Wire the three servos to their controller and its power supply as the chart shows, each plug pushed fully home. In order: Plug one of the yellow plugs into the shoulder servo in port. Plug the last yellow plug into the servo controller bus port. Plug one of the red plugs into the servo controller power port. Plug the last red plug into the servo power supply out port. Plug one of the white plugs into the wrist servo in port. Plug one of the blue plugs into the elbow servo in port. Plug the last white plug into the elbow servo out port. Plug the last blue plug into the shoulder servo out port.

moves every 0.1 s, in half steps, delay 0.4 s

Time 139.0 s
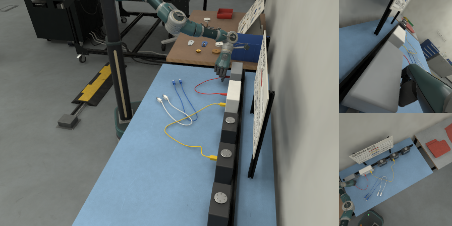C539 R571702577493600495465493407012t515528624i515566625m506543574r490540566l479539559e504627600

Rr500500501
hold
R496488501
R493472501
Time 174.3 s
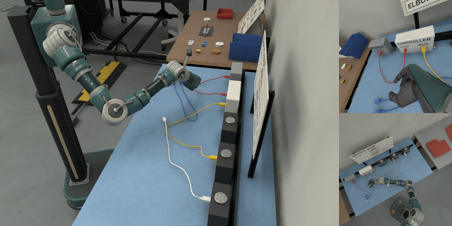C539 R520681548489557581592537487014t515526624i515567625m506543574r490540566l479539560e442663459

R480544552472476471500
R488540531482486481500
R493524513492494491500
R496508504
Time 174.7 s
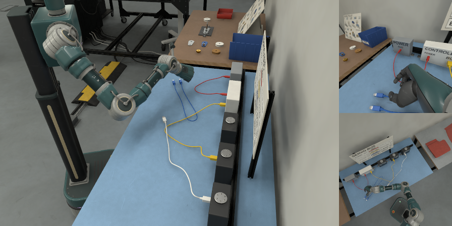C539 R513689568493580559600504507014t515526624i515567625m506543574r490540566l479539560e447665470

hold
hold
hold
hold
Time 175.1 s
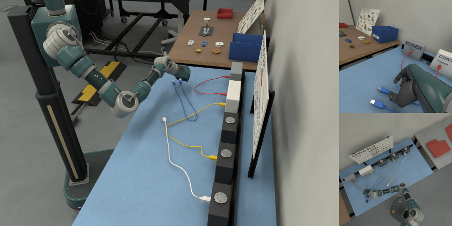C539 R511696573497587549598493517014t515526624i515567625m506543574r490540566l479539560e447666473

R499498499
R499500499
hold
R499500501
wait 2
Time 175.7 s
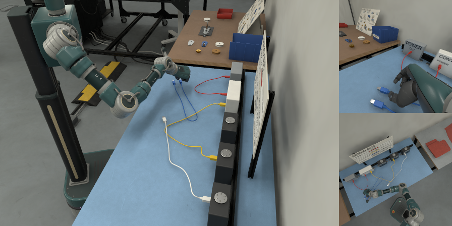C539 R511696573497587549598494517014t515526624i515567625m506543574r490540566l479539560e446666473

R495506518
R494516531
R492526532
R494530522
R497530511
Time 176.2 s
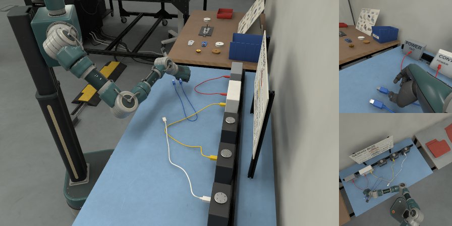C539 R511697574497587549598494517014t515526624i515567625m506543574r490540566l479539560e446667474

R497526506500500500500
R497524503
R497520503
R499512501
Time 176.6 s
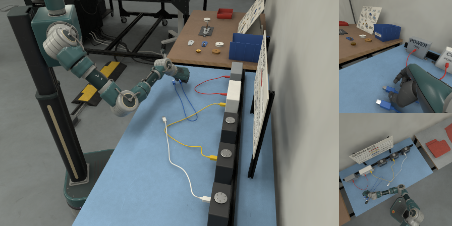C539 R510703579497587549598494517014t515526624i515567625m506543574r490540566l479539560e445669479

hold
Rt499500501
Rt498500501
Rt498501501i500498500
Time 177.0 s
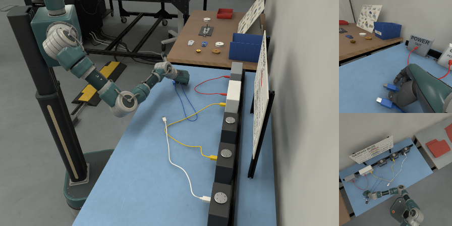C539 R510706579497587549598494517014t516527624i515567625m506543574r490540566l479539560e444670479

R497504503t498505500i500496500
R494502503i500496500
Rt499506499i500495500
Rt499506500i500495500
Ri500495500
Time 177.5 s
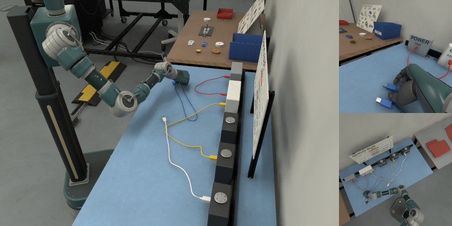C539 R511706579497587549598494517013t516527625i515566625m506543574r490540566l479539560e445670479

Rt499504500i501495500
Rt499506499i501495500
Rt499506498i501495498
Rt500516494i502486494m500500498r500500498l500501498
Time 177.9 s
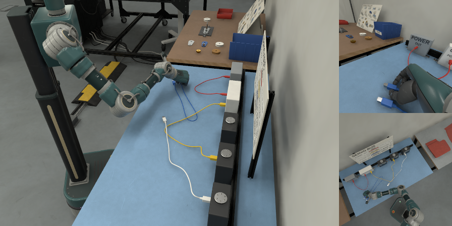C539 R510706579497587549598494517004t516533625i516560626m506543574r490540566l479539560e444670479

R499500501t501524490i504478490m500500497r500500497l501500497
R500494500t501526489i504477489m500500497l501501497
R500486500t501522491i504480491m500500497r500500497l501501497
R497476500t500514495i502487495m500500497r500500497
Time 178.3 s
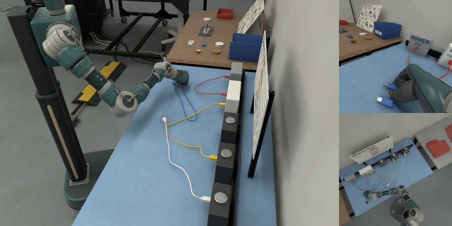C539 R510706579497587549598494517002t516534625i516558626m506543574r490540566l479539559e444670479

R497468500t501510497i500489496m500500497r500500497l500500498
R499458496m500500497r500500497l500500498e516482490
R499452493t503511497i501489496m500500497l500500498
R499452490m500500497r500501497l500501498
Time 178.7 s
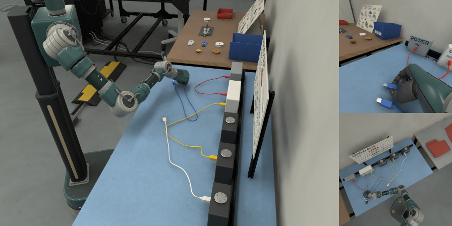C539 R510705579497587549598494517000t515536624i519558625m506544570r490540562l479540556e445670479

R500458492
R500474494m500500497l500501498
Rm500501498r499501499
hold
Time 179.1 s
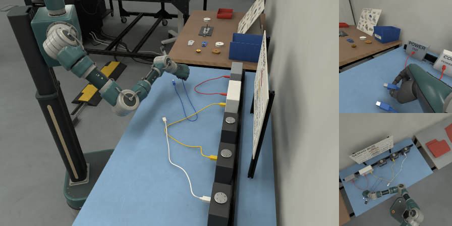C539 R510695577497587549598494517001t516535624i516558625m506544566r491540558l479540553e447667476

hold
R497474514m500500499r500502499
R495446527
R493426537t502513496i502488496
R492422538t502512496i502490496e533470532
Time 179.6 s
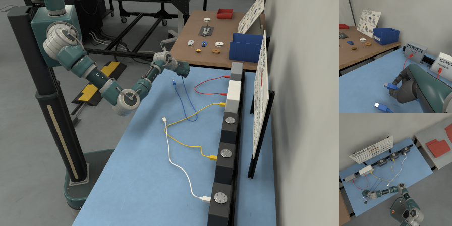C539 R511691576497587549598494517002t516535624i516558625m506545563r490541557l478541551e448665476

R493418539
R495418538
R495418538
R493422537
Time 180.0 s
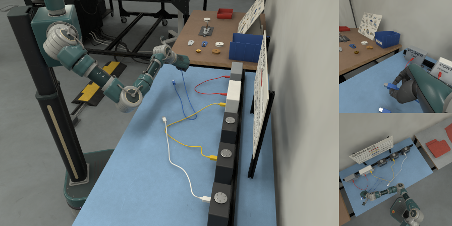C539 R510680582497587549598494517001t516535624i516558625m506545563r490543556l478541551e454661481

R492434532
R494450525
R497472514
hold
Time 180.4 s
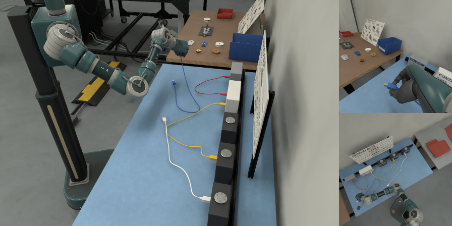C539 R509663589497587549598494517001t516535624i516558625m506545562r490543556l478541551e460654490

hold
hold
R500494483508508506500
R502492459517518515500e491514467
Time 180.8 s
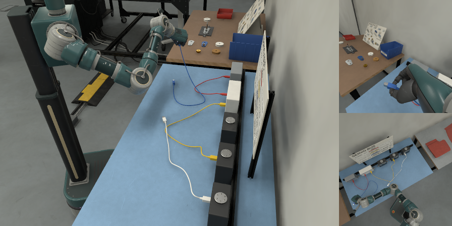C539 R509654594497587549598494517001t516535624i516558625m506545562r490543556l478541551e462651494

R506502428528530523500e476530446
R509516405533538529500e459544428
R511528390536542532500t502512496i501488496
R511534384537542533500t502515495i502485495
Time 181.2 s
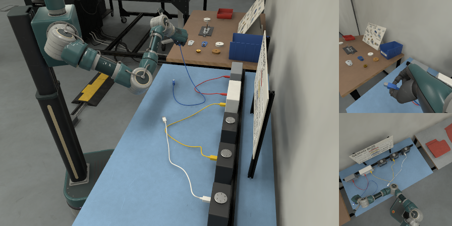C539 R509653592497586551599495515001t516535624i516558625m506545562r490543556l478541551e462652493

R513538383536540532500t503517494i503483494
R514542384535540531500t502515495i503485495l500501500
R514542387535538531500t501511497i501489497
R514544387535538531500i501489496e432522438
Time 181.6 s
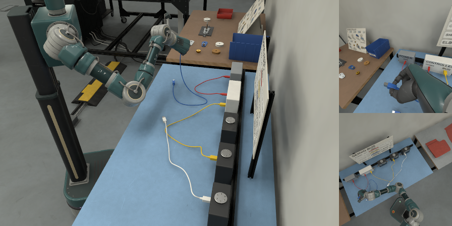C539 R512656571497568573597519486001t517536624i516558625m506545562r490543556l478541551e450663475

R514544387533538529500
R514546387532538530500
R515546389532538530500
R517546390533536529500
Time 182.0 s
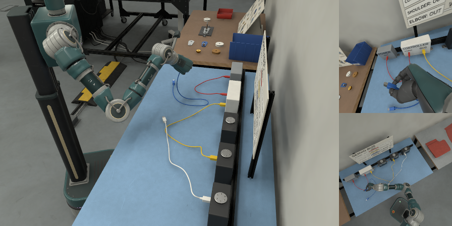C539 R516664546507547588583547468001t517535624i516558626m506545562r490543556l478542551e435670460

R517548390532536530500
R518548392532538530500t501513496i502488496
R518548394532538530500t501511496i502489496
R521548397532538530500t500512496i502488496
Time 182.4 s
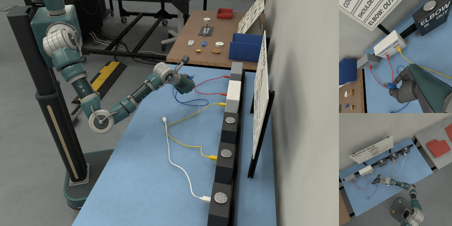C539 R520673524522530593562569463001t517535625i516558625m506545562r490543556l478542551e425672454

R525548399533538532500t501515495i503485495
R528550404532538530500t501517494i503483493
R527546421529534528500t501520493i503480492
R527540441525528523500t501522491i503478490
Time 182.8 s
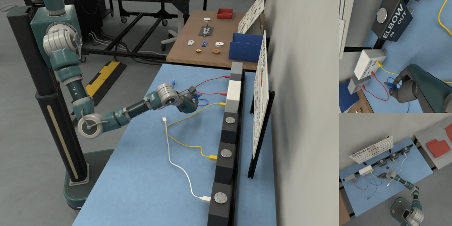C539 R526684498545514588530591470001t517535624i516558625m506545562r490543556l478542551e416674450

R528530460517520517500t502524490i505476489
R525522474508512512500t501521492i503479491
R513510488504506504500t502522491i502477489
R501502499t501516495i499483493
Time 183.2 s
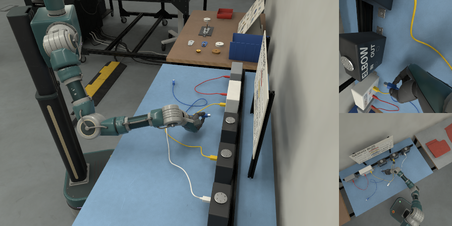C539 R533694478564507576503599488001t517536624i516558625m506545562r490543556l478542551e419674452

R497498503500502500500t505510497i493489495m500501500
Rt508510497i498489496
Rt507512496i501490496
Rt503512496
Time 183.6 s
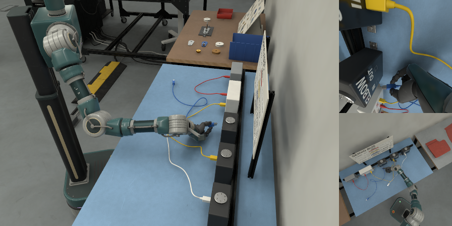C539 R538699473570506572496600495000t513537624i523557625m506545562r490543556l478542551e422673453

hold
hold
Rt499510497i501490497
Rt499509497
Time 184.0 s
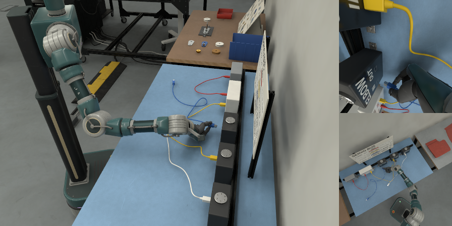C539 R538699473570506571496600495002t519535625i516558625m506545562r490543556l478542551e422673453

Rt499508497i501491497
hold
Rt499508498i501491497
Rt499508498i501492498
hold
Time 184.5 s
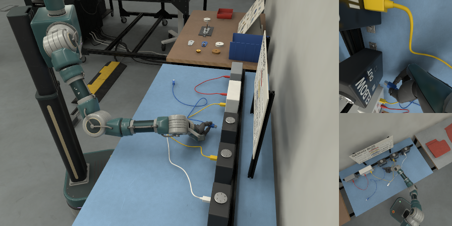C539 R538699473570506571496600495002t519536624i516559625m506545562r490543556l478542551e422673453

hold
Rt500507498m500499501
R500500500499500499500l500499501
R503500500497498497500
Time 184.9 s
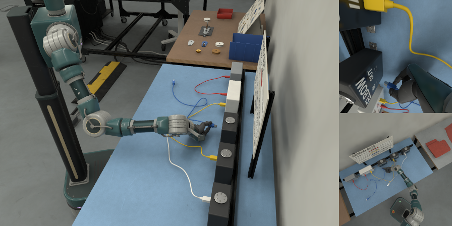C539 R538699473570506571496600495002t518535624i516558625m506545562r490543556l478542551e422673453

R504500499497496494500
R506500497495496491500
R506500497493496490500
R506500500495494489500
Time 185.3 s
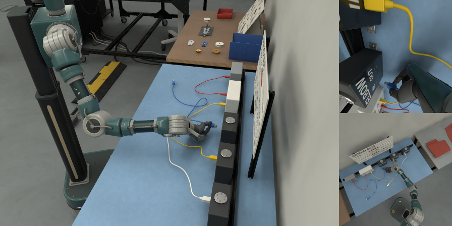C539 R538699473570506571496600495002t517535624i516559626m506544563r490543556l478542551e423673453

R506500500495494489500
R503500500493494490500
R504500499495496491500
R507498499497498494500
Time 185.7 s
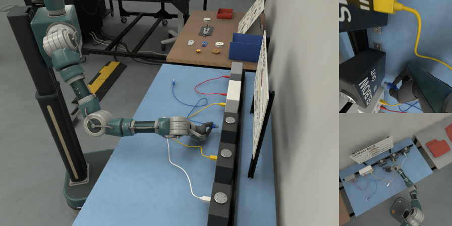C539 R539699472568505573503600491002t517535624i516559626m506544563r490543556l478541551e423673454

R506498500
hold
R499498501
hold
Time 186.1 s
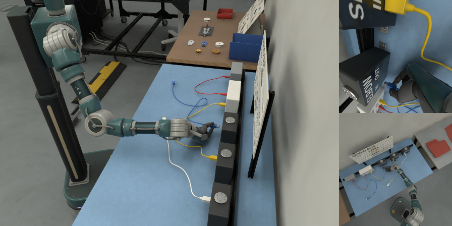C539 R541700472565503576510599488002t517535624i516559626m506544563r490543556l478541551e425673454

hold
R499496501501500504500
R499496501503500509500
R497496500503500509500
R497496500501500507500
R501496501
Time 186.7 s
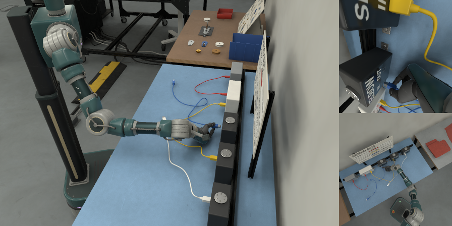C539 R542700472565503576510599488002t517535624i516559626m506544563r490543556l478541551e425673454

R506496500
R506498500
R504496499t499506498i501491497r500500501l501500500
R506496500
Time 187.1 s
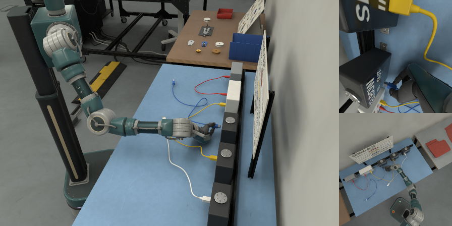C539 R542699471565505576505599489002t517535624i516559626m506544563r490543556l478541551e427672454

R507496499
R506496500
Rt500508498
Rt501510497i502489496r500500499
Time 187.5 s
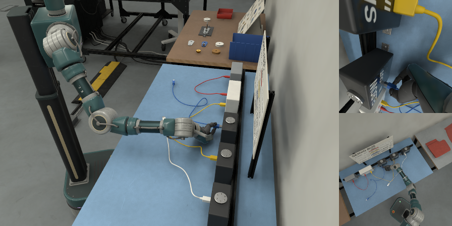C539 R544699471565506576504599489002t517535624i516558626m506544563r490543556l478541551e429670454

Rt501511496i502488495
Rt501516495i503483493
R503496500t503527488i506472486m500500501r500500501
R506494500t505538480i509463477
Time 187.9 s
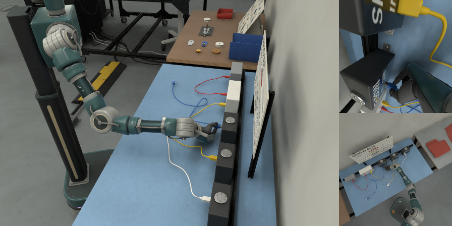C539 R545699471565506576504599489002t516535624i516558626m506544563r490543557l478541552e430670455

R508492500i508462477r499500500
R511490500m500501499
R513488499i509462476
R513486499r500500499
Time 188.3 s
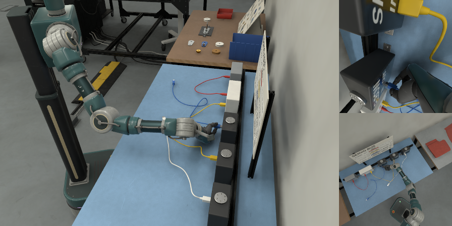C539 R545699471565506576504599489000t516536624i516558625m507544564r490543557l478541551e431670455

R517486498
R518484496
Rt505536480i508462477
hold
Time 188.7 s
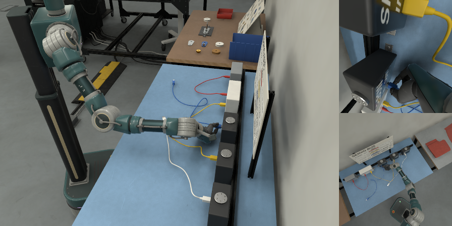C539 R546699471564506576503599489000t516538623i516559625m507545563r489543557l478541551e432669455

R508486500
hold
hold
R506488500
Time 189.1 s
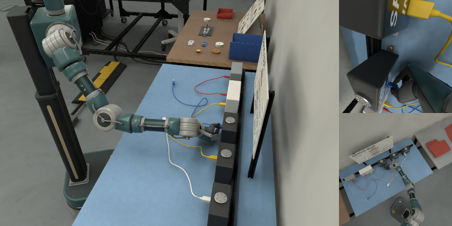C539 R547698470564507576503599489000t515539623i515560625m507545563r490543556l478541551e434668455

R501490501
R499494501
R496494501i509460476
hold
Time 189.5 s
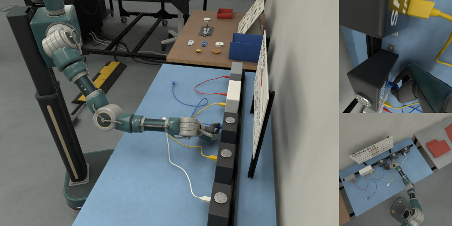C539 R547698470564507576503599489000t515540623i515561625m507545563r490543556l478541551e434668455

R497494500
hold
hold
Rt502519492i504478491
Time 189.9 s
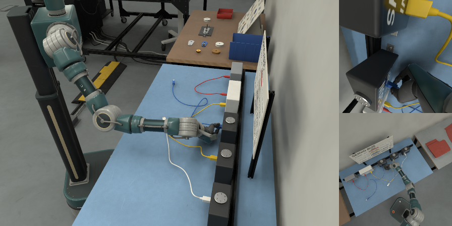C539 R547698470565506576504599489000t516539623i516560625m507545563r490543556l478541551e433668455

Rt500499500i500499500
Ri500501500
R499496501t500498500i500501500
Rt500498500i500500499
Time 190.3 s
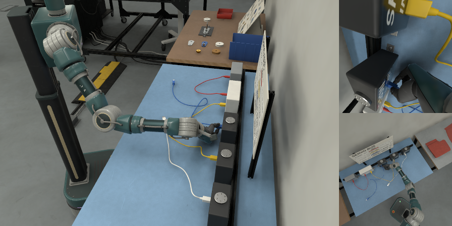C539 R547698470565506576504599489000t516539623i516560625m507545563r490543556l478541551e432669455

Rt500497500i500500499
Rt500491500i500504499m500498503r500499502l500499502
Rt500491501i500505500m500499504r500498506l500498505
Ri500504500m500499507r500499505
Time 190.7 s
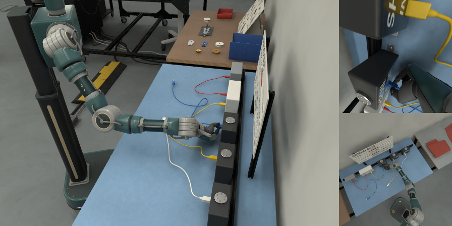C539 R547698470565506576504599489003t516537623i515565626m507545563r490543556l478541551e432669455

Ri500499500
Rm500500503r500500502l501500502
Rm500500502r500500502
Rt500499500m500500502r500500502l501500502
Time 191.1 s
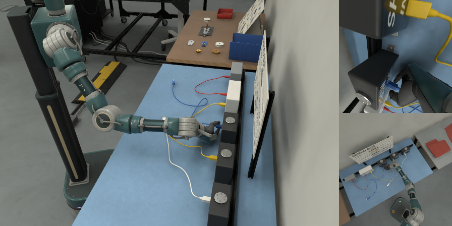C539 R547698470565506576504599489013t515528624i515569625m507544567r490541561l478539555e432669455

Rr500500502
R493496493m500500502l500500502
R486494477m499500502
R481490466m499500502r500499501
R475486465
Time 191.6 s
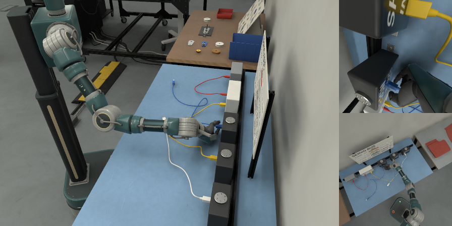C539 R547698470565506576504599489014t515527624i515567625m507543572r490541564l479539558e432669455

R474472478499498499500m500500501r500499501
R469452494496494496500
R462436509488484487500e468492467
R451428519475472477500
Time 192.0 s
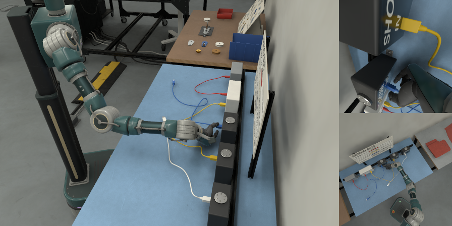C539 R544696464565506576504599489014t515527624i515567625m506543574r490541565l478539560e430668452

R443434524468464470500
R443450527464458465500
R444466528464456465500
R447476528464458465500
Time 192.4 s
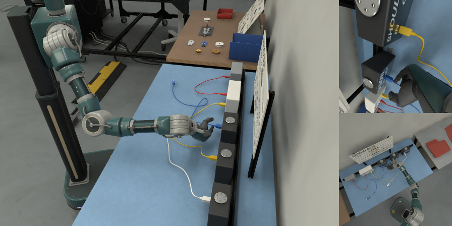C539 R537686464559507580512598483014t515527624i515567625m506543574r490540566l478539560e425668447

R447484528464458465500
R448490530464458465500
R448496530464458465500
R448502530464458465500
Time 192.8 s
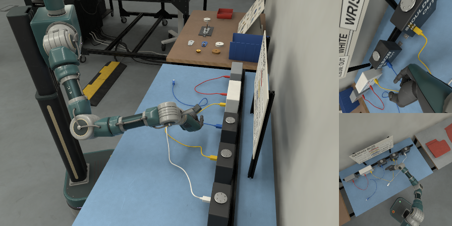C539 R523677470533520592547581466014t515527624i515567625m506543574r490540566l478539560e413666439

R450506531464458465500
R451510533463458467500
R453514531463458467500
R453518531464456468500
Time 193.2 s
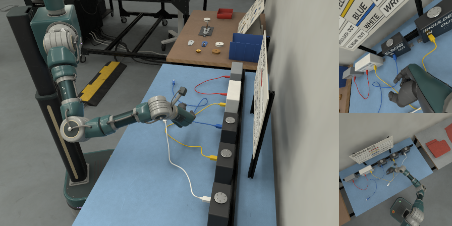C539 R511677476512539591576556466014t515527624i515567625m506543574r490540566l478539560e406666436

R454524530465456467500
R454530530464458465500
R455536529463460467500
R461542526464460468500
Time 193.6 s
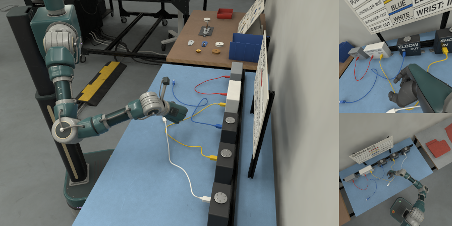C539 R501681482497562578595527482014t515527624i515567625m506543574r490540566l478539560e399665434

R471544522471466475500
R483542514481476483500
R490530507490486490500
R494514503
